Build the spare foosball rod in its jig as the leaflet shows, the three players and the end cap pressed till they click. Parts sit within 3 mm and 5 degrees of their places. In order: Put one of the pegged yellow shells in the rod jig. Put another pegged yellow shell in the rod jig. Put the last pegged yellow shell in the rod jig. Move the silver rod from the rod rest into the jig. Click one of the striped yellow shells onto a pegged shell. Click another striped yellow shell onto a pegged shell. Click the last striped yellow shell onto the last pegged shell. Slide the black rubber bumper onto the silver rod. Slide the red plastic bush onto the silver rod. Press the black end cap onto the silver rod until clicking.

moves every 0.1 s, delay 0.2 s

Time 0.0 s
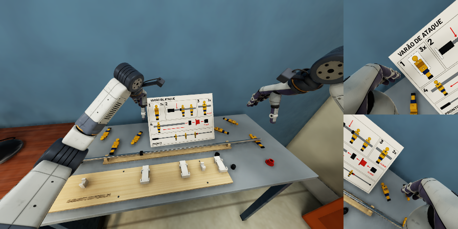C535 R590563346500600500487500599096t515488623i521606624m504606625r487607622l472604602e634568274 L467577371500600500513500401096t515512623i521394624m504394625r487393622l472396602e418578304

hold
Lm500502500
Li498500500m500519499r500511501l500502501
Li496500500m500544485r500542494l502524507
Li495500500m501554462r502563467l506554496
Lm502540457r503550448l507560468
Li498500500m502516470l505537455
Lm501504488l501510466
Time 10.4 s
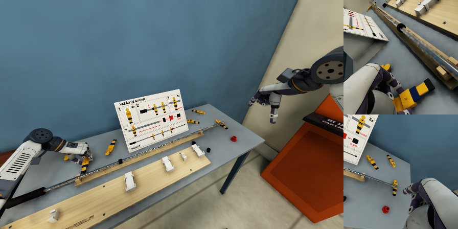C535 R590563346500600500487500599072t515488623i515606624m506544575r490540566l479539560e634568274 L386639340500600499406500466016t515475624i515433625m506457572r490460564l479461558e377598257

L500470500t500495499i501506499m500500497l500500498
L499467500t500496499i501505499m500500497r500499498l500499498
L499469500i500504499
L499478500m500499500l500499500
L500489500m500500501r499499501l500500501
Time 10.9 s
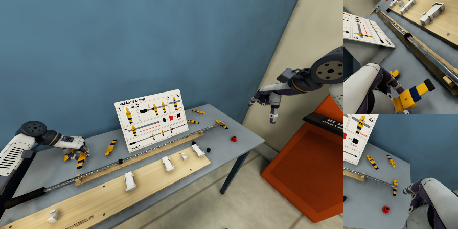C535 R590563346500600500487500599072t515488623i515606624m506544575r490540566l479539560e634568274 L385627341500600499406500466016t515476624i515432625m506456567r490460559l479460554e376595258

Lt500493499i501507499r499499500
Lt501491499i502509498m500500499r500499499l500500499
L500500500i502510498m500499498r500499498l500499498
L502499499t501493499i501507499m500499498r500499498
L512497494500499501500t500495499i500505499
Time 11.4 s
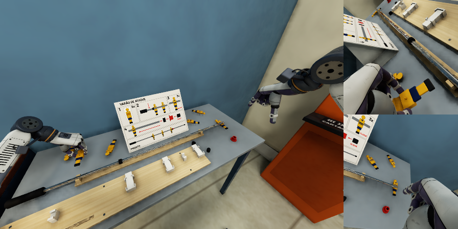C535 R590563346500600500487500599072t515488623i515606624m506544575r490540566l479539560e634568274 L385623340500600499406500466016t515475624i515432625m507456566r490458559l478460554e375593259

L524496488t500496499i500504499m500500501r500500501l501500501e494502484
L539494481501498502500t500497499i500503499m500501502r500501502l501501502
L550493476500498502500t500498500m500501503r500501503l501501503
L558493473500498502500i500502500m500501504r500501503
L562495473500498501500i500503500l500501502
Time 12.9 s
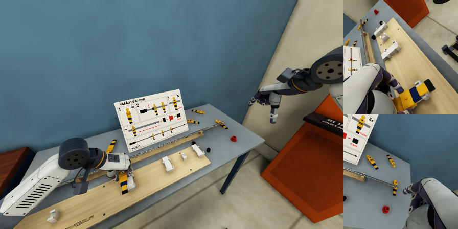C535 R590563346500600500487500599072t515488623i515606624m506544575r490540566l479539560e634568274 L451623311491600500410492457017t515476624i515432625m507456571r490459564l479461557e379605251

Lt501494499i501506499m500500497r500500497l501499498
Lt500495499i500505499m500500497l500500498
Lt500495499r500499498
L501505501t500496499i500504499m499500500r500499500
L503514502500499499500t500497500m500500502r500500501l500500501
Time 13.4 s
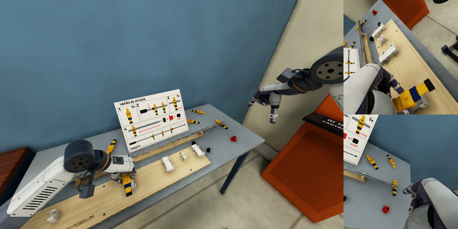C535 R590563346500600500487500599072t515488623i515606624m506544575r490540566l479539560e634568274 L454624310490600500410491457016t515475624i515432625m507456566r490459560l479460554e381606252

L504519502i501503500m500500503r500500502
L503518501t500496499i501504499
L502512500t500496499l500500501
L503506499i500503499
L502503499500500496500t500495499i500504499m500500501
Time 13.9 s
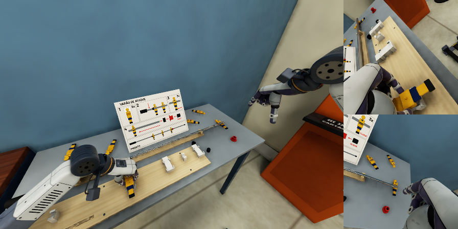C535 R590563346500600500487500599072t515488623i515606624m506544575r490540566l479539560e634568274 L455630311491600500410492456017t515476624i515432625m507456569r490459561l479460555e382609250

L499503499499500490500t501491498i501509498m500500499
L497504499499500488500t501487498i501510498m500500497r500500497l500499498
Lt502486497i502511497
Lt501488498m500500497l500499498
Lt501491498i501509498m500500497r500499498l500499498
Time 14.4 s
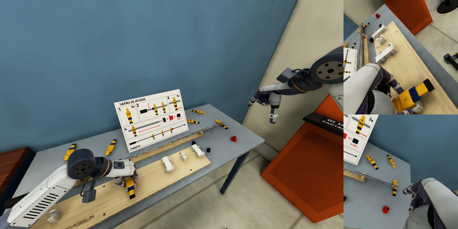C535 R590563346500600500487500599072t515488623i515606624m506544575r490540566l479539560e634568274 L456632310503600499410502456016t514475624i515433625m507456567r490458560l478459554e381609245

Lt501493499i501507499m500499498
Lt501495499i501504499l500500499
L500502500t500498500i500502500m500500501r500500501l500500501
Lt500501500i500499500r500501501
Lt500503500i500497500
L500499500t500505500i500495500
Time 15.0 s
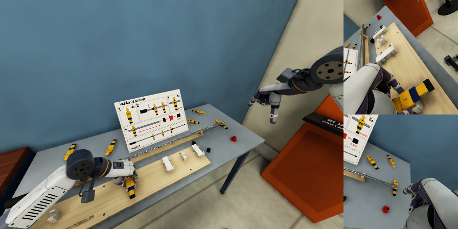C535 R590563346500600500487500599072t515488623i515606624m506544575r490540566l479539560e634568274 L456632311503600499410503456017t514476624i515433625m507455564r490458557l478458552e380609244

L500490501t500508500i500491500m500501504r500500502l500500502
L498480502500498500500t501506500m500500506r500500504l501503503
L488474506500490500500m500500506l500501503
L476475511500481500500m500500505r499500503
L462485516500469500500i500499500l500500502e488489483
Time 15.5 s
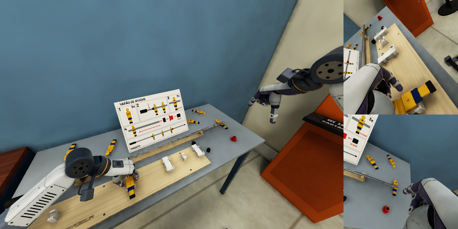C535 R590563346500600500487500599072t515488623i515606624m506544575r490540566l479539560e634568274 L456629311503600499410502456029t514484624i515424625m507457568r490458560l478459555e380608246

L453496519500462500500r500500502
L448502521500457500500m500500501r500500502
L447503522500456501500l500500501
L447503523500456501500r500501501
L446503524500456501500r500501501
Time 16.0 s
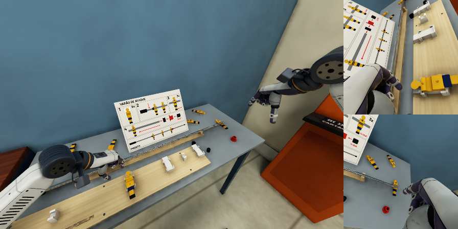C535 R590563346500600500487500599072t515488623i515606624m506544575r490540566l479539560e634568274 L437623319504600500444502417031t515485624i515422625m507457573r490459564l478460558e374603238

L446503524500456501500
L447503524499456501500l501501501
L447502524499456501500r500500501
L447502525499456501500
L446503524499455502500
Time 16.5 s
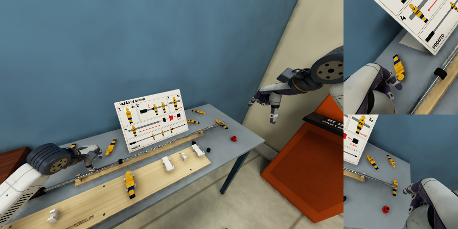C535 R590563346500600500487500599072t515488623i515606624m506544575r490540566l479539560e634568274 L411624330502600502516501401031t515485624i515422625m507457574r490460565l478460559e375604237

L448503523499456502500
L448503523499456501500
L449503523499456501500
L448503523499456501500
L449503524499456501500
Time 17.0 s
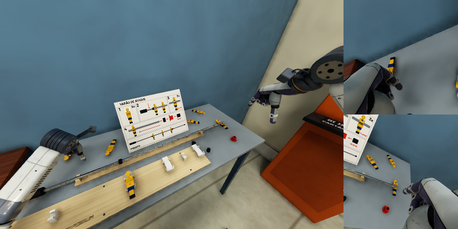C535 R590563346500600500487500599072t515488623i515606624m506544575r490540566l479539560e634568274 L385625341501600501579500438031t515485624i515422625m507457574r490460566l479461559e382608251

L450503523499458501500
L454503521499461501500
L463502517499469501500
L475501512500478501500
L488500506500488501500
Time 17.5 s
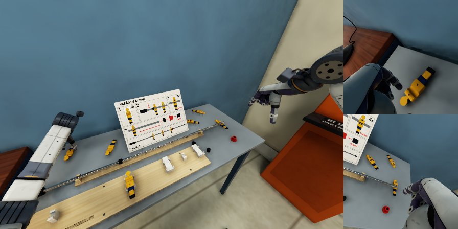C535 R590563346500600500487500599072t515488623i515606624m506544575r490540566l479539560e634568274 L359626352501600500600499506031t515485624i515422625m507457574r490460566l479461559e391602274

hold
hold
hold
L500517501500499500500
L499531502500498500500
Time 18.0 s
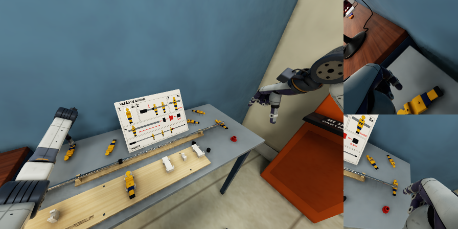C535 R590563346500600500487500599072t515488623i515606624m506544575r490540566l479539560e634568274 L353626355500600500596500527031t515485624i515422625m507457574r490460566l479461559e394596282

L500535502
L499524502
L500514501
L500507500
hold
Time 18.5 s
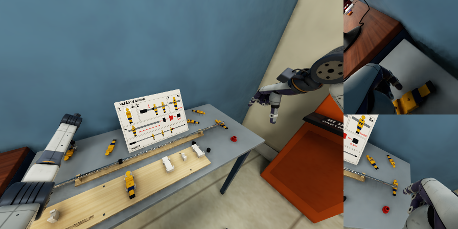C535 R590563346500600500487500599072t515488623i515606624m506544575r490540566l479539560e634568274 L353638356500600500596500529031t515485624i515422625m507457574r490460566l479461559e397599282

hold
Lt500495500i500505500
hold
L500501500t500495500i500505500
Lt500496500i500505500
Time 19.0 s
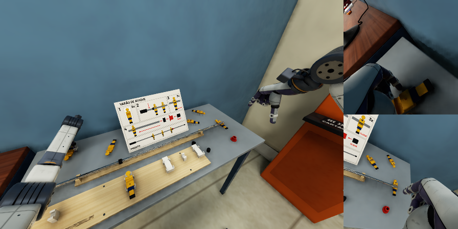C535 R590563346500600500487500599072t515488623i515606624m506544575r490540566l479539560e634568274 L352639356500600500596500529027t515483624i515424625m507457574r490460566l479461559e397599282

Lt500496500
L501500501t500496500i500504500
Lt500494499i501506499r500500499
Lt501480495i502520495m500500498r500500497l500500498
L500499500t502476493i503524492m500500497
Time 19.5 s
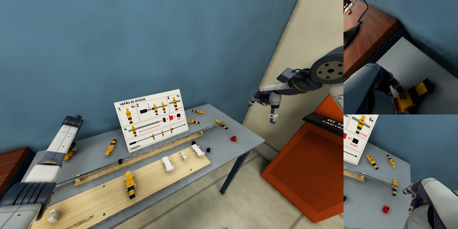C535 R590563346500600500487500599072t515488623i515606624m506544575r490540566l479539560e634568274 L353640356500600500596500529018t515477624i515430625m507457574r490460566l479461559e397599283

L500493499t502479494i503521494m500500497r500500497l501500497
L500484499t501482495i503517495m500500497r500500497
L499474500t501487497i502513497m500500497r500500497l501499498
L499467500t501491498i501509498m500500497r500500497l500500498
L499467501t501493499i501507499m500500497r500500497l500500498e493486503
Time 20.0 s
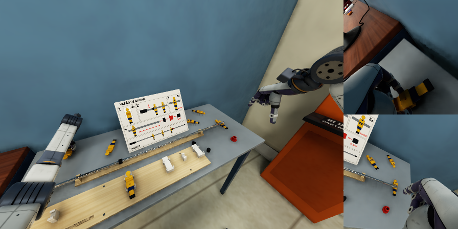C535 R590563346500600500487500599072t515488623i515606624m506544575r490540566l479539560e634568274 L353636356500600500596500528015t515474624i515433625m507456570r490460562l479461556e397599283

L499473500t500495499i500505499m500500497l500500498
L499484500t500497499i500504499m500499498r500499499l500499499
L500494500t500497499i500503499m499500500l500499500
Lt500498500i501502500m499500502r500499502l500500502
Lm500500504
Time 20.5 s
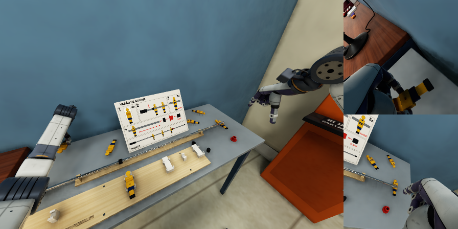C535 R590563346500600500487500599072t515488623i515606624m506544575r490540566l479539560e634568274 L352624356500600500596500529016t515475624i515432625m507456566r490460559l479460553e394594284

Lt500495499i500505499m500500503
L508499499500504500500t500496499i500504499m500500501
L522498497499513500500i500504499
L539497493499523500500t500497500m500500501r500500501l501500501
L553495489499531499500
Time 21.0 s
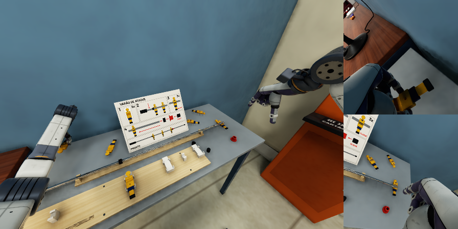C535 R590563346500600500487500599072t515488623i515606624m506544575r490540566l479539560e634568274 L353623356500600500596500527016t515475624i515432626m506456569r490459561l478460555e394594283

L562494487499537498500t500497500i500503500m500500502r500500502l500500501
L564495487499539498500t500498500l500500501e492519472
L567496488498541499500m500500502e493514476
L568496490498540499500i500503499r500501501l500501501e496510483
L569496491498540498500i500502499
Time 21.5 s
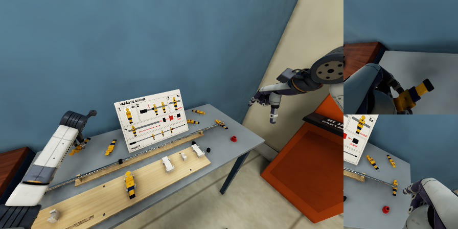C535 R590563346500600500487500599072t515488623i515606624m506544575r490540566l479539560e634568274 L382621351500600499595499469017t515476625i515432626m506457570r490459563l479460557e391606270

L568497490498540498500m500500501r500500501l500500501
L568499489498541499500r500500501
L568500489498541499500m500500501
L569501489498541499500
L569501488498541500500
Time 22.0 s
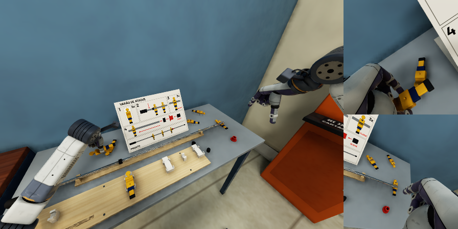C535 R590563346500600500487500599072t515488623i515606624m506544575r490540566l479539560e634568274 L415620345498600495554497416017t515476625i515432625m507457572r490459564l478461558e391611264

L569502488499541500500e509502509
L569502490499540500500e512501513
L570504490499540500500
L571504490499540500500l500500501
L570504489499541500500
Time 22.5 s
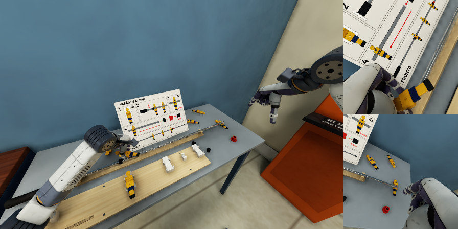C535 R590563346500600500487500599072t515488623i515606624m506544575r490540566l479539560e634568274 L445620340494600495495495400017t515476625i515432625m507457572r490460564l478460558e395612268

L570503490499541500500
L568504491499540501500
L564506492500537501500
L555506493500532500500
L543504494500525500500
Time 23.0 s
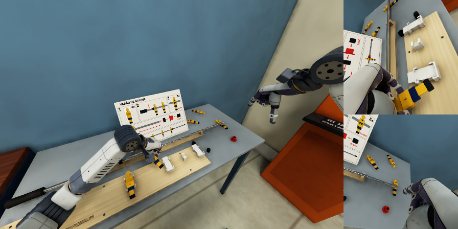C535 R590563346500600500487500599072t515488623i515606624m506544575r490540566l479539560e634568274 L482623334489599499428491431017t515476625i515432625m507457572r490460565l478460559e408613278

L526502497500516500500
L512501499
L503500500500502499500
hold
hold
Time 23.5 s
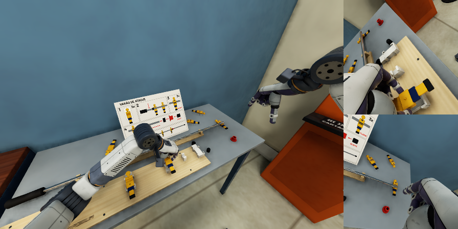C535 R590563346500600500487500599072t515488623i515606624m506544575r490540566l479539560e634568274 L497624332489599503410491456017t515476625i515432625m507457572r490460565l478460559e418611286

L501508500
L502516500499499500500
L502519499
L501515500
L502509499
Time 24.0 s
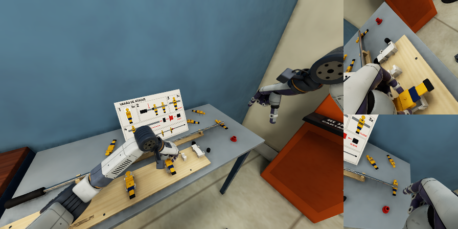C535 R590563346500600500487500599072t515488623i515606624m506544575r490540566l479539560e634568274 L498627332489599502411491456017t515476625i515432625m507457572r490460565l478460559e418613284

L502505499500500499500
L501503499499500493500
L498504500499499487500
L497503500499499489500
hold
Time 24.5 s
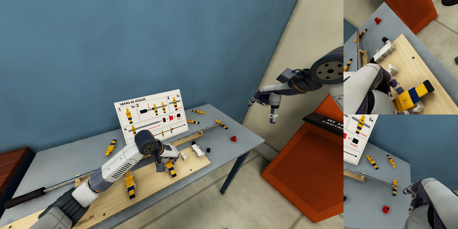C535 R590563346500600500487500599072t515488623i515606624m506544575r490540566l479539560e634568274 L498632332495600501410496456018t514477625i515433625m507457572r490460565l478460559e417615282

Lt500498499
hold
hold
L500495500500500503500t501496500i501503500
L500489500501500506500t501492499i501507499m500500499r500500499l501500498
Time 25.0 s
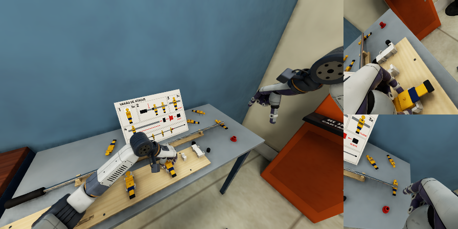C535 R590563346500600500487500599072t515488623i515606624m506544575r490540566l479539560e634568274 L498633332502600500411502455018t515477624i515432625m507457572r490460565l478460559e415617278

L501488501501500508500t501491498i501509498m500500497r500500497
L501492501501501509500t500494499i500507499l501500497
L500496501501500507500t500496499i501505499m500500497r500500497
L500498500i501504499m500499498r500499498l500499498
L500499500500500501500t500497500i501503499m500500499r500499500l500500499
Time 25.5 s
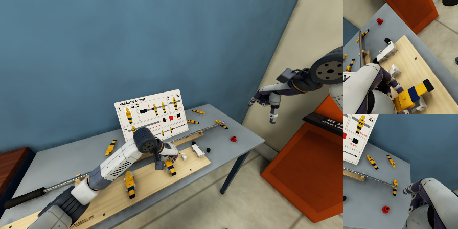C535 R590563346500600500487500599072t515488623i515606624m506544575r490540566l479539560e634568274 L498629332491600502411492456016t515476624i515433626m507457570r490460562l479460556e417614283

L500500500t500497500m500500501l500500501
L500500500i500502500m500500502r499500502
L500504500499500499500t500498500m500500503l500500502
L499509499498499497500r500501502
L500511499497498496500
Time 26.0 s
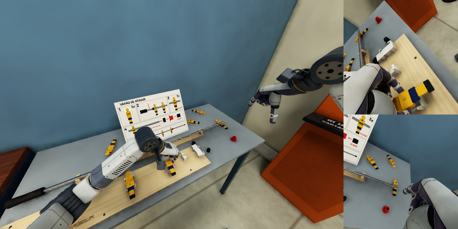C535 R590563346500600500487500599072t515488623i515606624m506544575r490540566l479539560e634568274 L498629332489599502411491456017t515476625i515432625m507456569r490459562l479460556e418613284

L502507499m500500501l500501501
L503504499499500496500i500502499r500500501
L500504499499500490500
L497504500498500488500m499500501
L498502501499499492500t501497499
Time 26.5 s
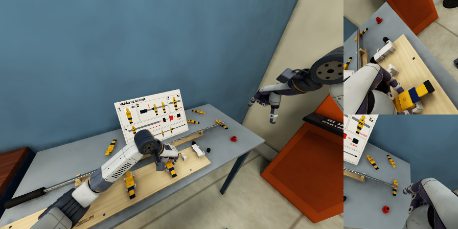C535 R590563346500600500487500599072t515488623i515606624m506544575r490540566l479539560e634568274 L499632331495600499411495455018t515477625i515433625m507457572r490460564l478461558e417615281

Li500501500m500500501l501500501
L501501500r500500501
Lt501496500i500503500
Lr500500499l500500499
Lt500499500i500501500r500500499l500500499
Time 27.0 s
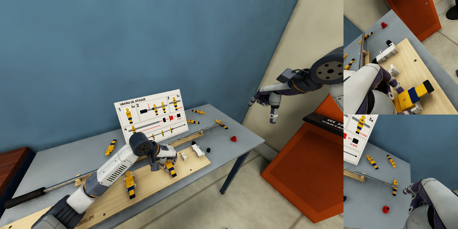C535 R590563346500600500487500599072t515488623i515606624m506544575r490540566l479539560e634568274 L498633331505600497411503454018t514477625i515432625m506457573r490460565l479461559e415618277

L500501500t500501500i500498500
Lt500504500i500496500
L500499501t500506500i500494500l500500501
L499489501t501509500i500491500r500500501
L496479501500499500500t501505500m500500501l500500501
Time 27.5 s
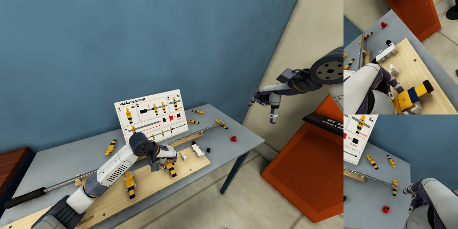C535 R590563346500600500487500599072t515488623i515606624m506544575r490540566l479539560e634568274 L498633331505600497411503454021t514479625i515430626m507457573r490460564l479461558e415618277

L484473503499492499500r500500501l500500501
L468474505497483498500r500500501
L448482507496473497500
L434491507495466496500
L428496509495462496500
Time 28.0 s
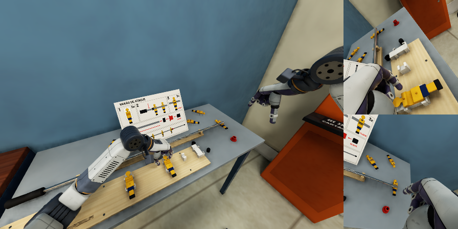C535 R590563346500600500487500599072t515488623i515606624m506544575r490540566l479539560e634568274 L492624333506600496417503445031t515485625i515422626m507457574r490460565l479461559e411615278

L427497510495461495500e470503465
L429498512496461495500
L430499512497462495500
L431498514499463495500
L432497516500465494500
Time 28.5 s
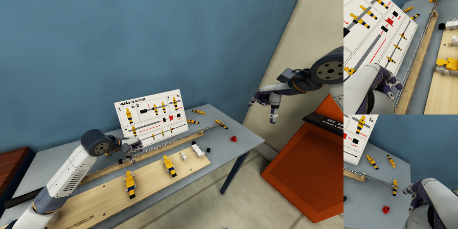C535 R590563346500600500487500599072t515488623i515606624m506544575r490540566l479539560e634568274 L459621337518598496465502406031t515485625i515422626m507457574r490460566l479461559e396616263

L432497518500465494500
L433497519500466495500
L433497521501467495500
L434497523502468495500
L435498525502468496500
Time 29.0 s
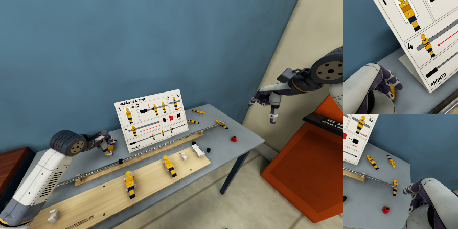C535 R590563346500600500487500599072t515488623i515606624m506544575r490540566l479539560e634568274 L422619346527596510531501405031t515485625i515422626m507457574r490460566l479461559e388615252

L436499526502469496500
L437499526503470497500
L436498526504469497500
L440497525504471498500
L445497524504473498500
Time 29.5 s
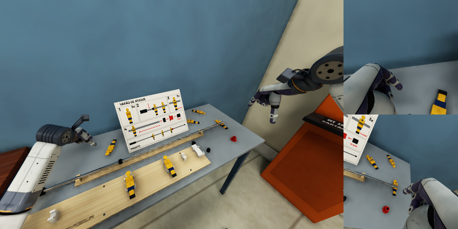C535 R590563346500600500487500599072t515488623i515606624m506544575r490540566l479539560e634568274 L390618359525593528575500434031t515485625i515422626m507457574r490460566l479461559e388614255

L454498520503477499500
L468499514503484499500
L483500508502491500500
hold
hold
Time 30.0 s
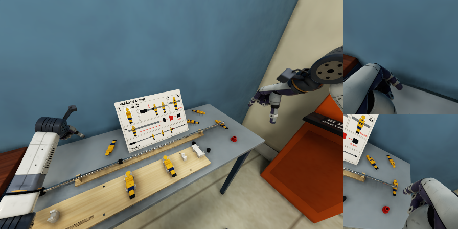C535 R590563346500600500487500599072t515488623i515606624m506544575r490540566l479539560e634568274 L368616368516590540594500465031t515485625i515422626m507457574r490460566l479461559e391610265

hold
hold
hold
L501501501
hold
hold
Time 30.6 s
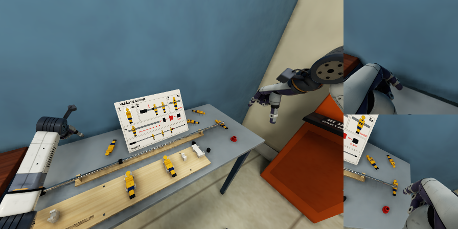C535 R590563346500600500487500599072t515488623i515606624m506544575r490540566l479539560e634568274 L366616369514590542595500468031t515485625i515422626m507457574r490460566l479461559e391610266

hold
hold
B502495503
B505486507
B508475513
B511466518
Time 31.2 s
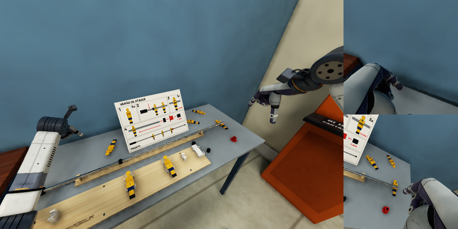C535 R590563346500600500487500599072t515488623i515606624m506544575r490540566l479539560e634568274 L367617370514590542595500468031t515485625i515422626m507457574r490460566l479461559e392610266

B514457523
B516448526
B517441530
B517436533
B516433534
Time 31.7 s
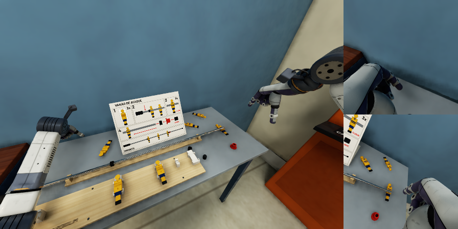C535 R590563346500600500487500599072t515488623i515606624m506544575r490540566l479539560e632568272 L367617370514590542595500468031t515485625i515422626m507457574r490460566l479461559e390610266

B514431535
B513430535
B511432535
B509435532
B507440530
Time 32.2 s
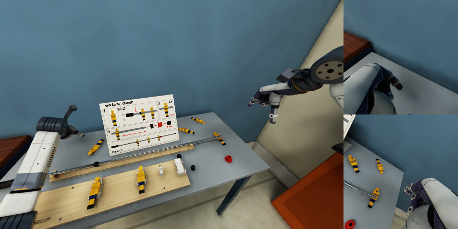C535 R590563346500600500487500599072t515488623i515606624m506544575r490540566l479539560e631568272 L366617370514590542595500468031t515485625i515422626m507457574r490460566l479461559e388610267

B504447526
B502455523
B502464518
B501475513
B500485507
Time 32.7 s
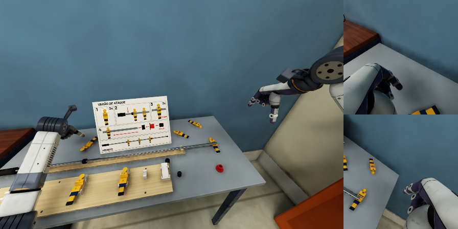C535 R590563346500600500487500599072t515488623i515606624m506544575r490540566l479539560e632568273 L366616369514590542595500468031t515485625i515422626m507457574r490460566l479461559e389610267

hold
hold
hold
hold
hold
